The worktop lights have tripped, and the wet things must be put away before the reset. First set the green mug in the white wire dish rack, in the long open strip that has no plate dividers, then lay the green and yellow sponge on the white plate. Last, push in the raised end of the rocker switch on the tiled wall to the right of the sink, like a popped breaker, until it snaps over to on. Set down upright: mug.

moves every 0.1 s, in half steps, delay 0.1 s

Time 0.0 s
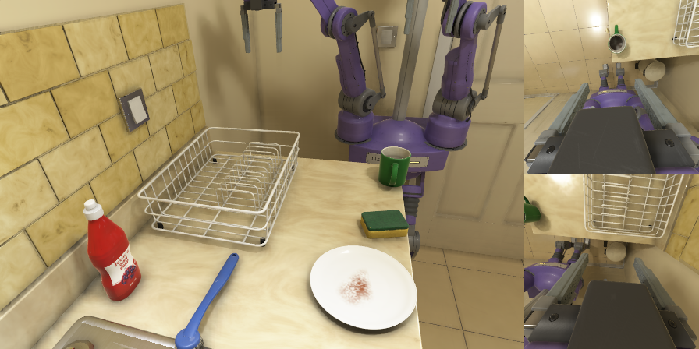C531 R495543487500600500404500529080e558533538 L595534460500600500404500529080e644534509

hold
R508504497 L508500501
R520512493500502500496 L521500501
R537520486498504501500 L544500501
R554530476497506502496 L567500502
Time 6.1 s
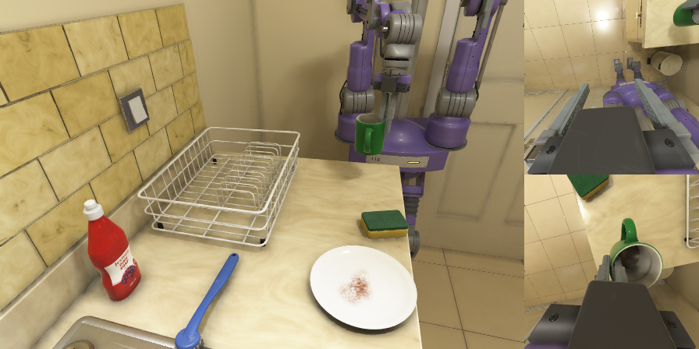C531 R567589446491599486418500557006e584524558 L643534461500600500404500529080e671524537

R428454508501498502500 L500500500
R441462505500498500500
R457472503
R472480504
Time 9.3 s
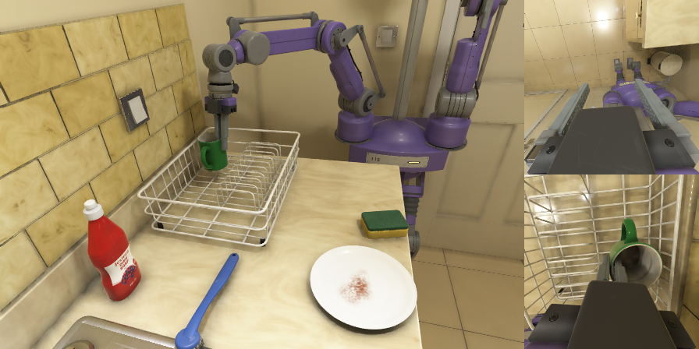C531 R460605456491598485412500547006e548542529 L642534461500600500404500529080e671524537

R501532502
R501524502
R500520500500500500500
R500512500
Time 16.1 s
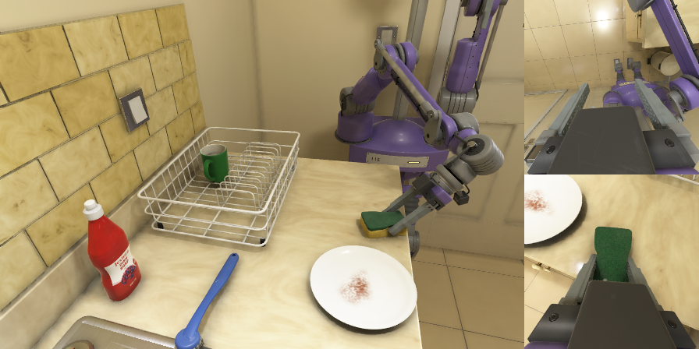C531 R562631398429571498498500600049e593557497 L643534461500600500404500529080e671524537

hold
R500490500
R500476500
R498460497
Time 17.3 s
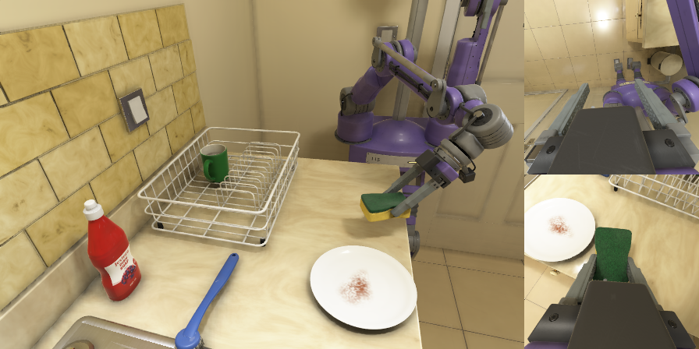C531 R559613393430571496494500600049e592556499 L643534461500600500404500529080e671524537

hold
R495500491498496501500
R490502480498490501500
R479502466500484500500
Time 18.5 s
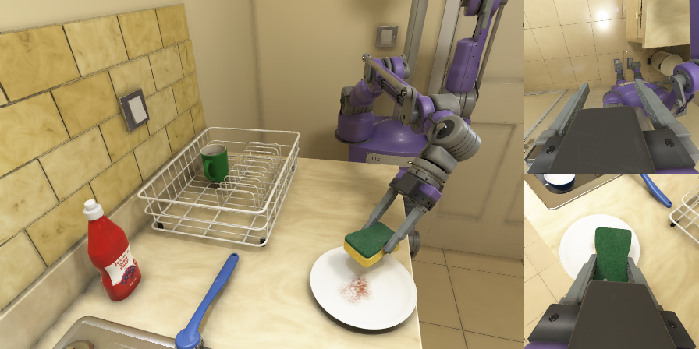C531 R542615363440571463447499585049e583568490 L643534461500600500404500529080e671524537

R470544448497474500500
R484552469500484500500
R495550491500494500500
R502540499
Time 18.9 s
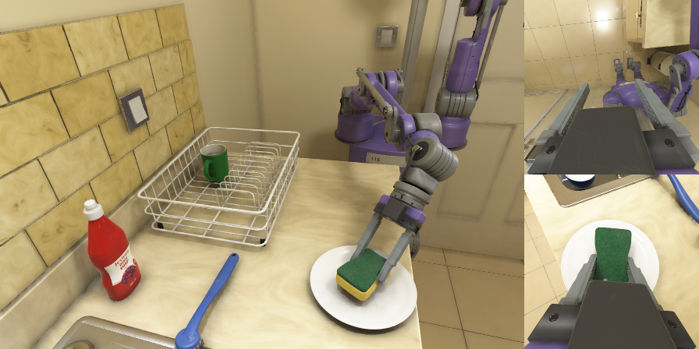C531 R538626356445571456437500578049e580575487 L642534461500600500404500529080e671524537

R500526500
R500514500
hold
hold
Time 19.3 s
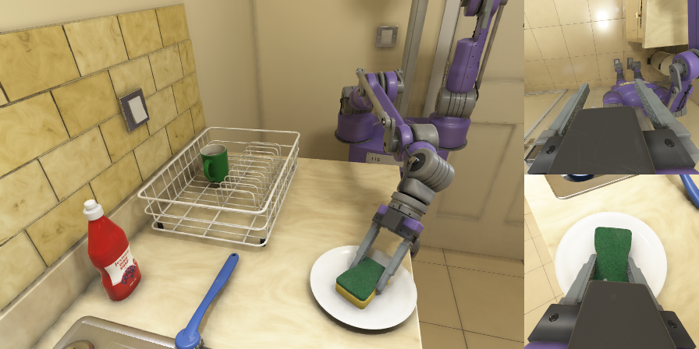C531 R538629356445571455437500578049e580575487 L643534461500600500404500529080e671524537

R500502500500500500531
hold
hold
hold
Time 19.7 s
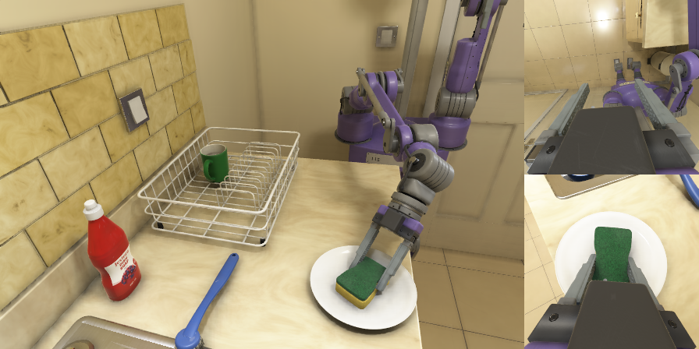C531 R538629356445571455437500578066e580575487 L643534461500600500404500529080e671524537

hold
hold
hold
hold
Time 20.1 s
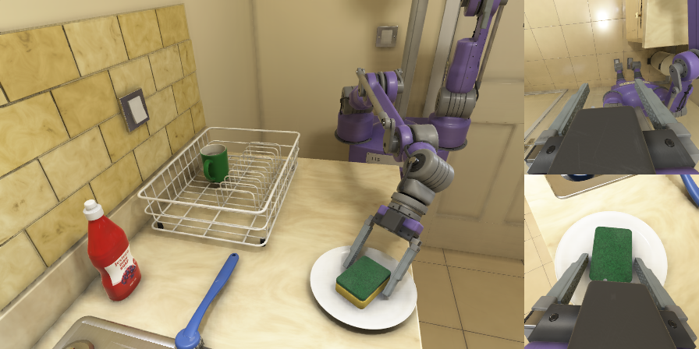C531 R538629356445571455437500578080e580575487 L643534461500600500404500529080e671524537

R503486500
R504470502
R504450505
R499436511500502500495
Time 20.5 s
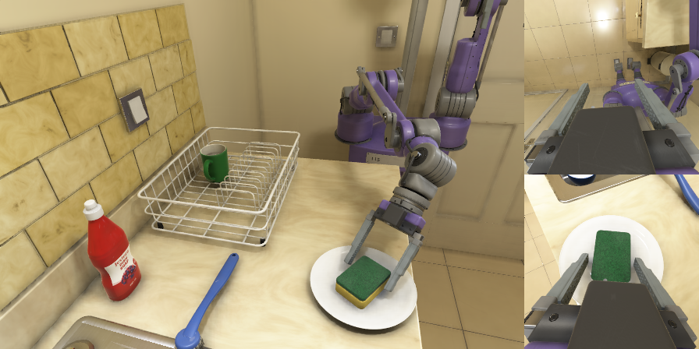C531 R538623356445571455437500578080e580573488 L643534461500600500404500529080e671524537

R476430524498506504500
R446434539493510508488
R425448550491514512500
R416460555491516512493
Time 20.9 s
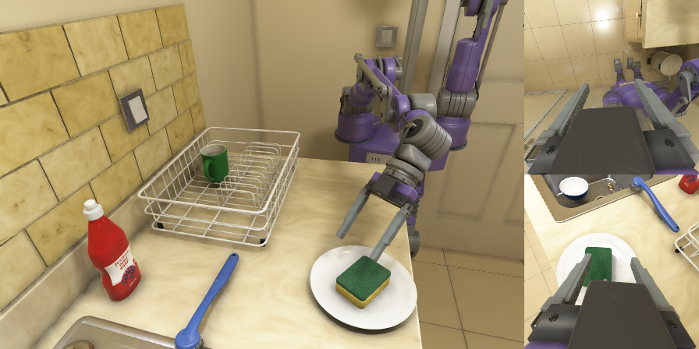C531 R529609364438566457443500582068e578562494 L643534461500600500404500529080e671524537

R412466556493516513500
R412466556493516513493
R412466556493516513500
R412466556493516513494
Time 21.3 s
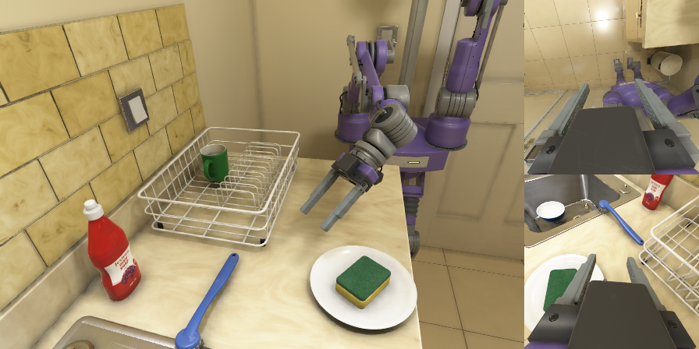C531 R509602376428557461453500588054e574553502 L643534461500600500404500529080e671524537

R413466557494516515500
R413464557494516515493
R413464557494516515500
R413466557495518514493
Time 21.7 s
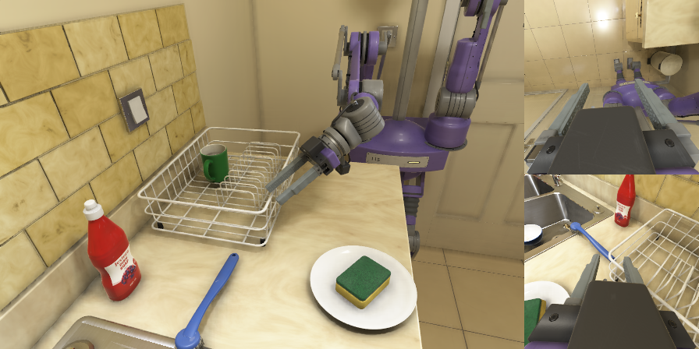C531 R490594389418547468463500593041e570548508 L643534461500600500404500529080e671524537

R413466557495518514500
R413464557495516514493
R414464559497516515500
R414464559497516515493
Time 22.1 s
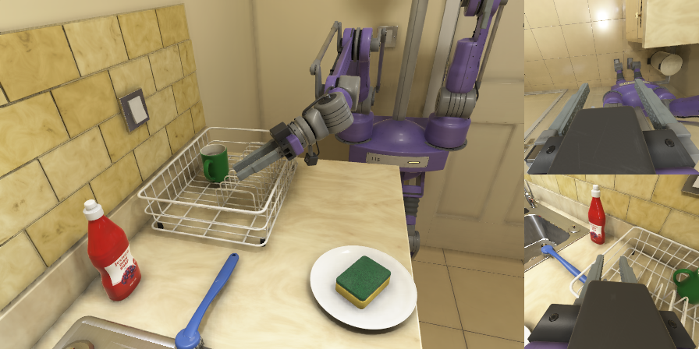C531 R471586402410537477475500597027e566546511 L643534461500600500404500529080e671524537

R414464559497516515500
R414464559498516517494
R416466558498516517500
R416466558497516515495
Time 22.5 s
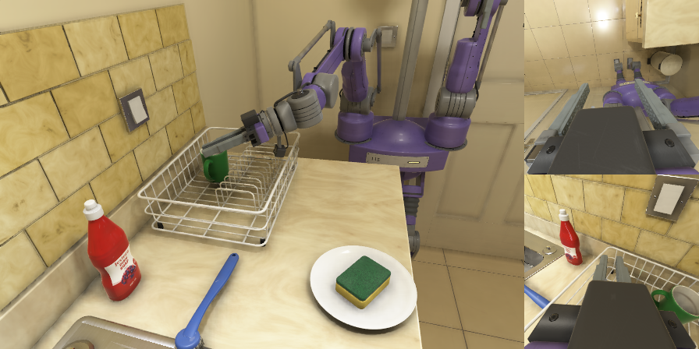C531 R452579414404526487487500599014e561547513 L643534461500600500404500529080e671524537

R414464559498516517500
R416464558499516516500
R425470550500514513500
R439474542500512513492
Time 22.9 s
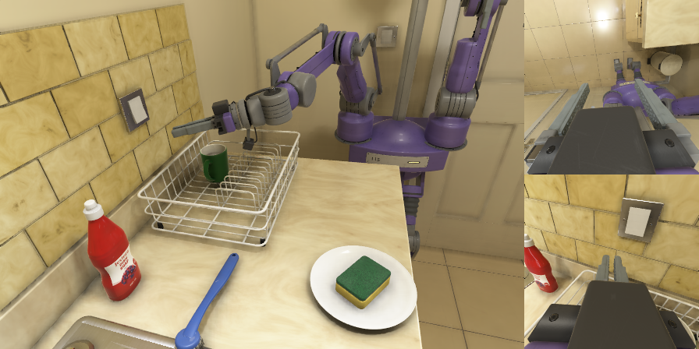C531 R434571427401516498498500600008e555549513 L642534461500600500404500529080e671524537

R456480531500510510500
R470486520499506506500
R486494508
hold
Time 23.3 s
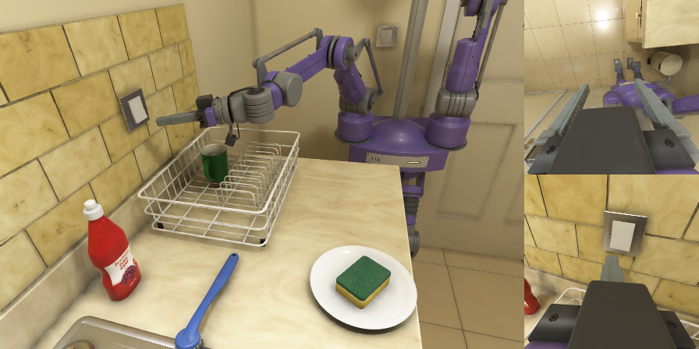C531 R427568432401511503503500600000e551552513 L642534461500600500404500529080e671524537

R501500502
hold
R498500501
R488500504
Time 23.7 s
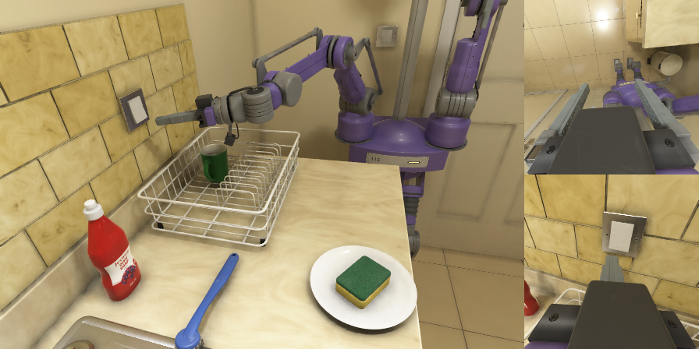C531 R427568432401511503503500600000e551551513 L643534461500600500404500529080e671524537

R476498508
R465494514
R458494517
R462496516
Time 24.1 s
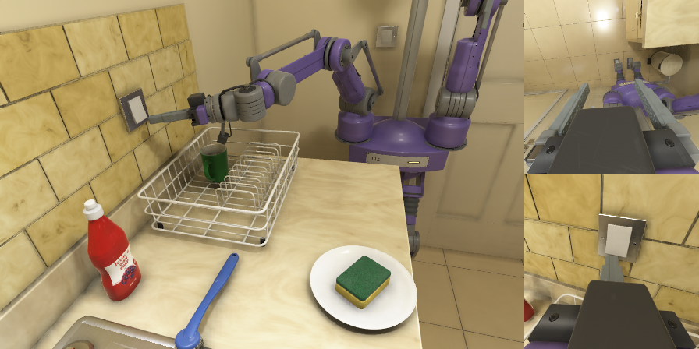C531 R420567435401511503503500600000e548553513 L643534461500600500404500529080e671524537

R470498510
R479498506
R485500504
R488500504
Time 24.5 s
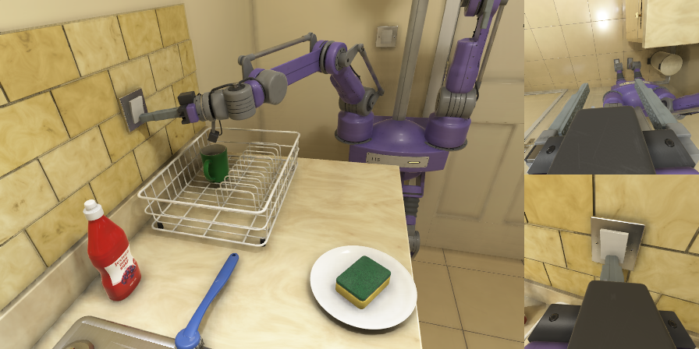C531 R417567436401511503503500600000e546555513 L643534461500600500404500529080e671524537

hold
hold
R498500501
R510500497501500502514
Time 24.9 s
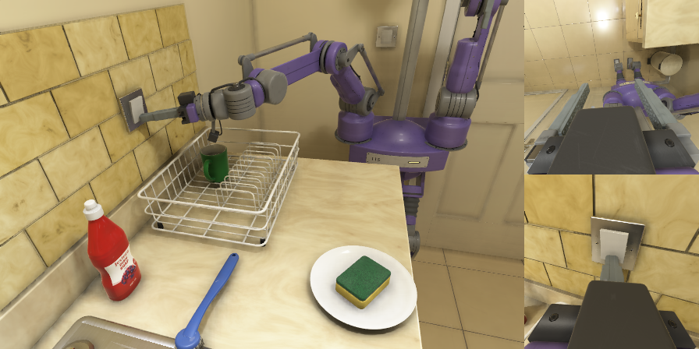C531 R417567436401511503503500600000e546555513 L643534461500600500404500529080e671524537

R531500491501500502511
R553498484500500500540
R570498479500500500535
R574500475500500500540
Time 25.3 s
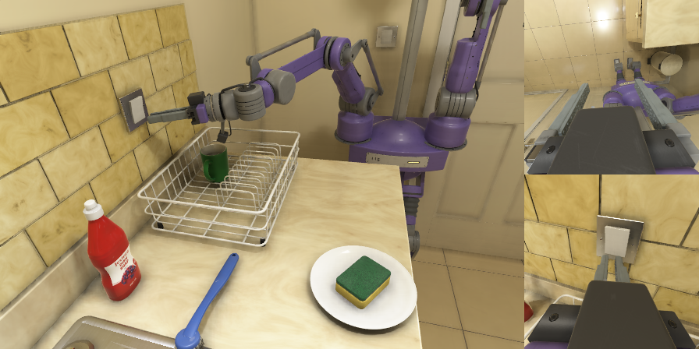C531 R427567433401510503503500600022e552551514 L643534461500600500404500529080e671524537

R570500479500502500540
R558500483500502500540
R543500487500500500529
R528500491
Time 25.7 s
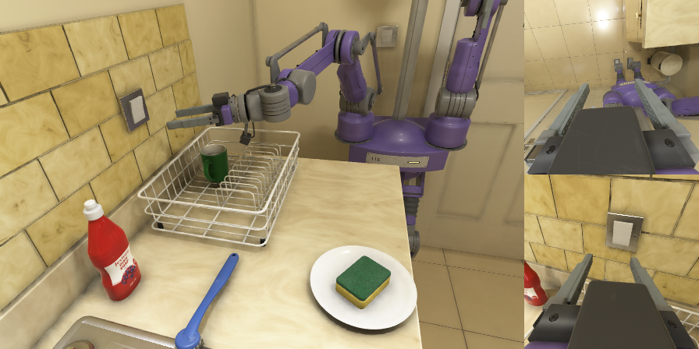C531 R440567429401510503503500600079e557547514 L643534461500600500404500529080e671524537

R512500496
hold
R500500500
hold
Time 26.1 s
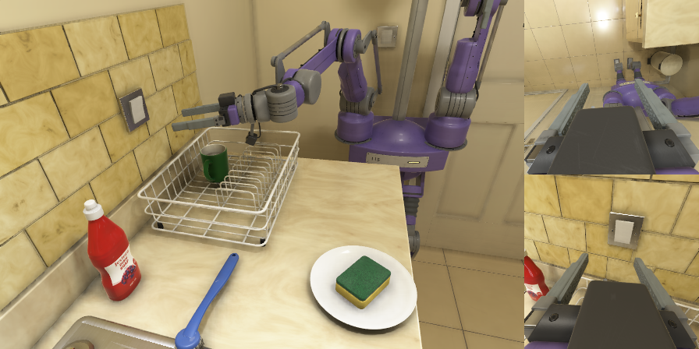C531 R441567428401510503503500600080e558547514 L642534461500600500404500529080e671524537

hold
hold
hold
hold
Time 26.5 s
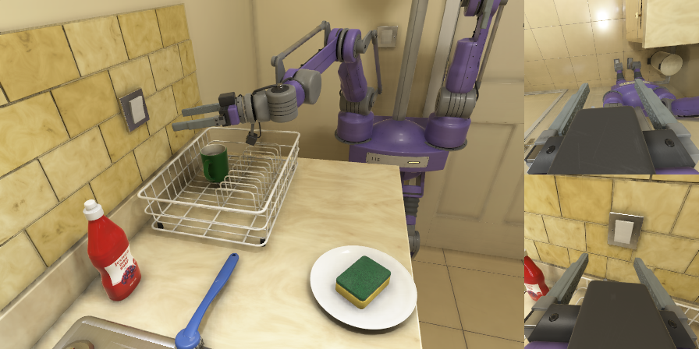C531 R441567428401510503503500600080e558547514 L643534461500600500404500529080e671524537

hold
hold
hold
hold
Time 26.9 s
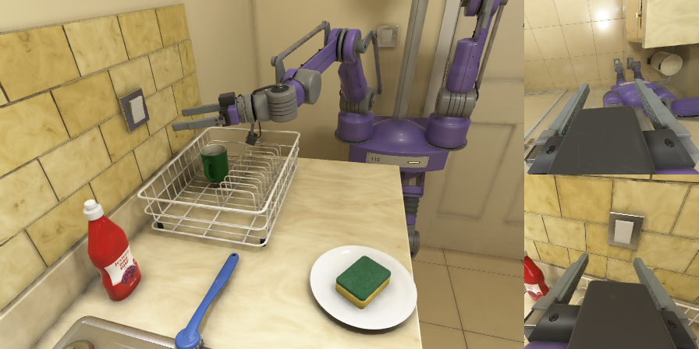C531 R441567428401510503503500600080e558547514 L643534461500600500404500529080e671524537

hold
hold
hold
hold
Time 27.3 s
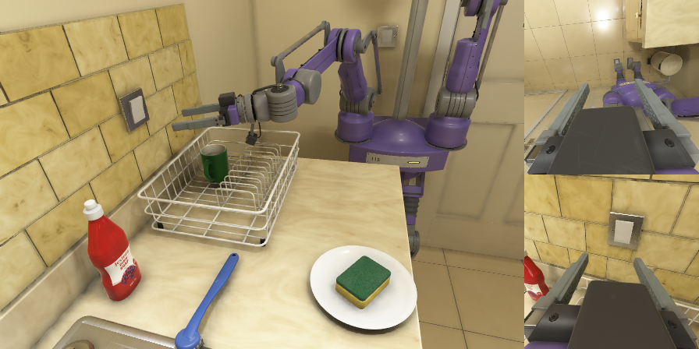C531 R441567428401510503503500600080e558547514 L643534461500600500404500529080e671524537

done
